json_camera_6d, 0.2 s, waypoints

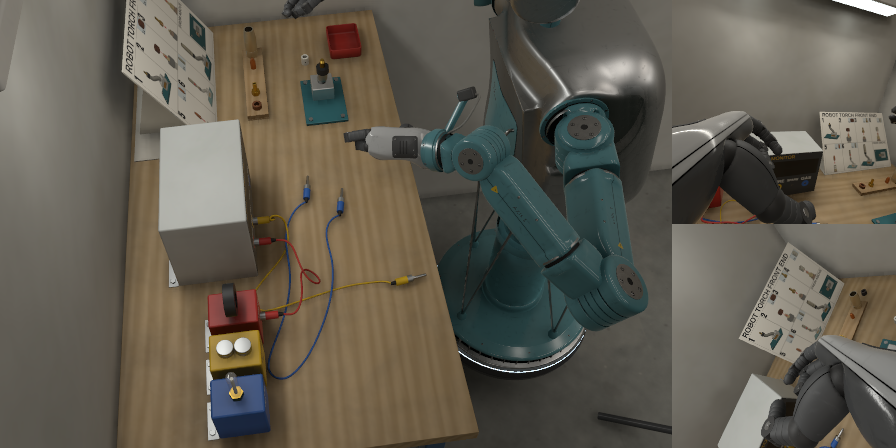R -85 -388 1369, -59 77 -25, -52 -12 85, 13, tips 17 27 106, 17 67 108, 6 43 74. L 63 -151 1232, -26 -21 94, 97 -9 24, 42, tips 16 -5 123, 16 -80 113, 6 -43 74. Base. Camera 1244, -3 -59 -80
{"right": {"position": [-0.085, -0.388, 1.369], "rotation": [-0.622, -0.624, -0.473, -0.519, -0.124, 0.846], "gripper": 0.013, "thumb": [0.017, 0.027, 0.106], "index": [0.017, 0.067, 0.108], "middle": [0.006, 0.043, 0.074]}, "left": {"position": [0.063, -0.151, 1.232], "rotation": [-0.035, -0.973, -0.227, 0.966, -0.091, 0.243], "gripper": 0.042, "thumb": [0.016, -0.005, 0.123], "index": [0.016, -0.080, 0.113], "middle": [0.006, -0.043, 0.074]}, "base": [0.000, 0.000, 0.000]}

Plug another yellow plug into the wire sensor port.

{"right": {"position": [-0.085, -0.387, 1.369], "rotation": [-0.622, -0.624, -0.472, -0.518, -0.124, 0.846], "gripper": 0.013, "thumb": [0.017, 0.027, 0.106], "index": [0.017, 0.067, 0.108], "middle": [0.006, 0.043, 0.074]}, "left": {"position": [0.063, -0.107, 1.259], "rotation": [0.106, -0.973, -0.206, 0.993, 0.094, 0.067], "gripper": 0.028, "thumb": [0.016, -0.016, 0.107], "index": [0.017, -0.070, 0.108], "middle": [0.006, -0.043, 0.074]}, "base": [0.000, 0.000, 0.000]}
